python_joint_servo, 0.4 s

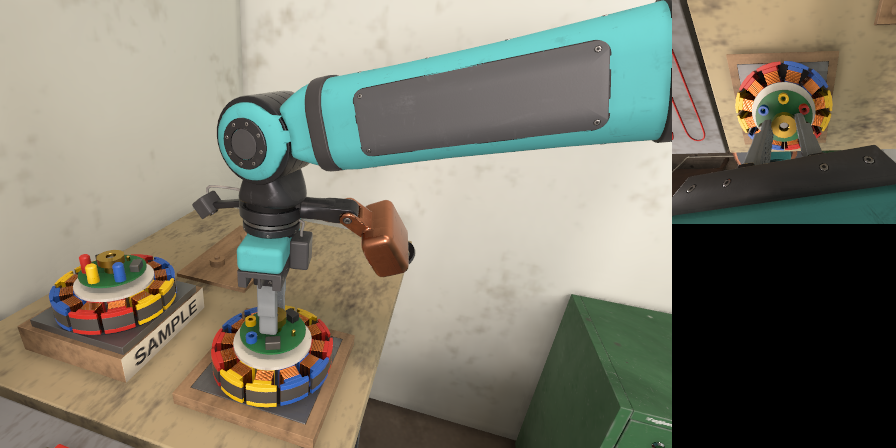R joints -9 -15 121 0 74 161, 488 67 96, 0 0 -100, 47 -88 0, 31. Base. Camera 215 364 408, 49 -77 -42, -83 -56 6
arm.servo_j([-0.155, -0.258, 2.105, -0.002, 1.295, 2.804])
arm.gripper.move(0.031)
base.move(0.000, 0.000, 0.000)

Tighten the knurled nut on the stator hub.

arm.servo_j([-0.155, -0.256, 2.105, -0.002, 1.293, 2.838])
arm.gripper.move(0.000)
